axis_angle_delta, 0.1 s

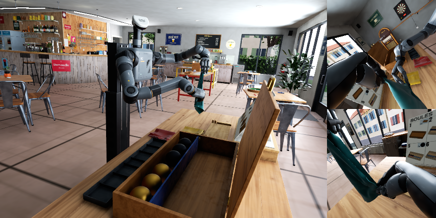R 550 23 204, -26 77 -59, 95 31 0, 0, tips 16 39 124, 24 52 125, 6 51 126, -13 48 121. L 544 128 380, 11 -39 -91, -27 87 -41, 0, tips 13 -44 123, 24 -49 124, 6 -52 126, -13 -48 121. Base. Camera 848 -1445 495, -34 90 -26, 93 37 6

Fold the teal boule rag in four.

right position: 0.3 -0.5 0.5; rotation: -0.92 -0.29 -0.26 3.8; thumb: 0.7 3.9 -2.2; index: -0.2 -2.2 -1.1; middle: 0.0 -1.5 -0.8; ring: 0.0 0.0 0.0
left position: 0.2 0.7 -0.4; rotation: 0.14 0.08 0.99 7.1; thumb: 0.9 -3.4 -1.9; index: -0.2 2.3 -1.3; middle: 0.0 1.5 -0.8; ring: 0.0 0.0 0.0
base: 0.0 0.0 0.0
